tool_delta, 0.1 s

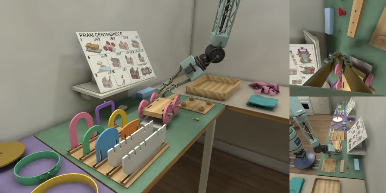R 111 348 1081, -75 64 14, 53 72 -45, 10. Base. Camera 462, 0 34 94, 100 0 0

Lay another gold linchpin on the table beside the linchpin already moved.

R491512480496507527495 B500500500
